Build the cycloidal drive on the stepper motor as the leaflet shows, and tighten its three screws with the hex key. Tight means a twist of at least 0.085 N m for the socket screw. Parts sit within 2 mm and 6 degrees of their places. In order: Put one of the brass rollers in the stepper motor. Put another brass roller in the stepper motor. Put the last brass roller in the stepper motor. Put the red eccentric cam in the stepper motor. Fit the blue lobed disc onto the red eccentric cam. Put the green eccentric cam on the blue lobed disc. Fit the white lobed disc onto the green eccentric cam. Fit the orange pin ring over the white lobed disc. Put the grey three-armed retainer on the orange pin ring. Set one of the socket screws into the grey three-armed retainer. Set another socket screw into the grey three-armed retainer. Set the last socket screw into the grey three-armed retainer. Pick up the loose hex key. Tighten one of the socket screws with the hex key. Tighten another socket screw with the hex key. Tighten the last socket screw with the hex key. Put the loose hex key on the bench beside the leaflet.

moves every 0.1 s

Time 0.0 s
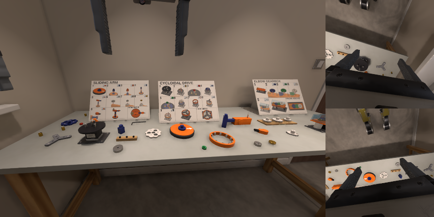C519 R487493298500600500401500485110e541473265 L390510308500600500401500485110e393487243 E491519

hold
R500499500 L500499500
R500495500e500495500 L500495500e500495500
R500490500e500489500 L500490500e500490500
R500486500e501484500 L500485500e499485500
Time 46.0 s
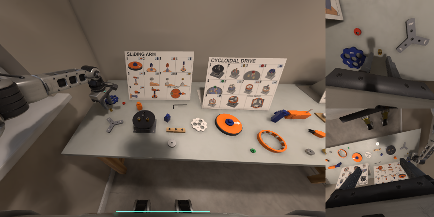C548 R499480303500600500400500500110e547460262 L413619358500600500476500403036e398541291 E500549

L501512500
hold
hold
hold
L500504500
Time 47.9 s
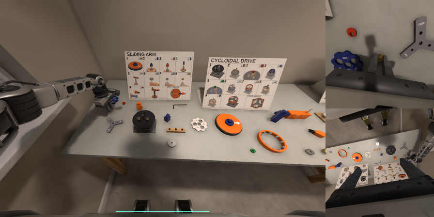C548 R499480303500600500400500500110e547460262 L413629358500600500478500402014e402546292 E500549

L500493500500501500500
L502485499500503500500
L509478496500508500500
L519475492500512500500e489481498
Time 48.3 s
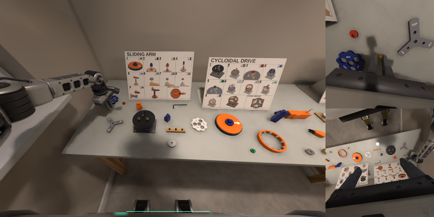C548 R499480303500600500400500500110e547460262 L415623358500600500472500404014e399543292 E500549

L533476488500516500500
L545478483499518500500
L550480481499518500500
L551480481500518500500
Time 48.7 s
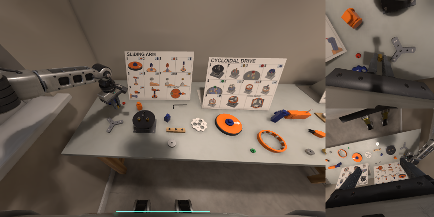C548 R499480303500600500400500500110e547460262 L432613351500600500449500414014e397536292 E500549

L551480481500519500500
L551480481499519499500
L551480481499518499500
L550481481500518500500
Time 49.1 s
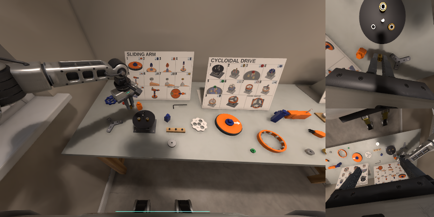C548 R499480303500600500400500500110e547460262 L452605344500600500429500429014e403532295 E500549

L544487483500518500500
L535495486499516500500
L520505493499512500500
L507513498500507499500
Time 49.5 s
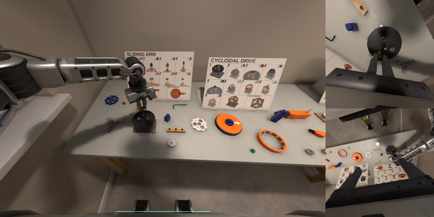C548 R499480303500600500400500500110e547460262 L470601337499600500413499451014e410531299 E500549

L500511500500503499500
L499504500
hold
hold
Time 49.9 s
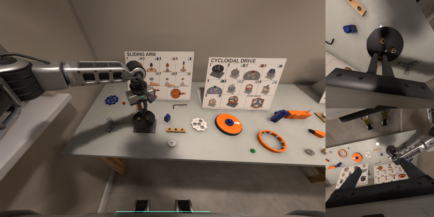C548 R499480303500600500400500500110e547460262 L470604337500600500412500453014e410533299 E500549

L500503500
L501506500501500501500
L501508500
L500508500500500500500
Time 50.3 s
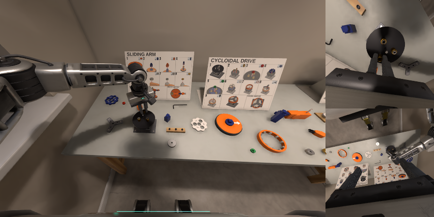C548 R499480303500600500400500500110e547460262 L470607337499600501412500453014e411534299 E500549

L500509500e501502500
L500509500e501501500
L500508500
L500507500
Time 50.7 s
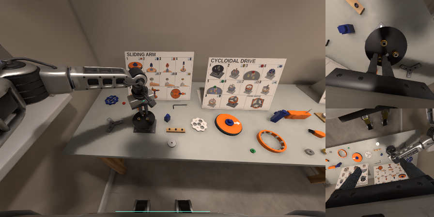C548 R499480303500600500400500500110e547460262 L470611337500600500412500453014e412535299 E500549

hold
L500501500
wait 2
L500500500500500500510
hold
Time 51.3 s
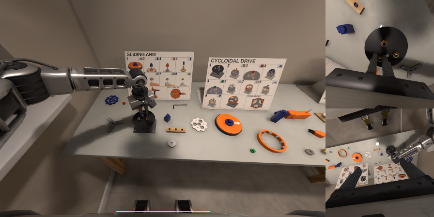C548 R499480303500600500400500500110e547460262 L470611337500600500412500453024e412535299 E500549

hold
hold
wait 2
L500495500
L500490500
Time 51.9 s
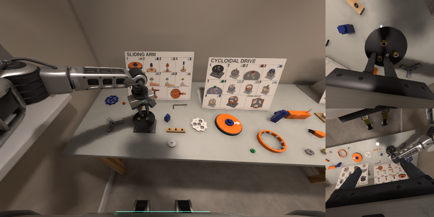C548 R499480303500600500400500500110e547460262 L470610337500600500412500453024e412535299 E500549

L500487500
L500485500
L500480500
L500477500
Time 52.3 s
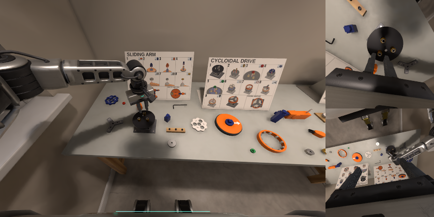C548 R499480303500600500400500500110e547460262 L470602337500600501412500453024e411532299 E500549

L500480500
L500485500
L500492500
hold
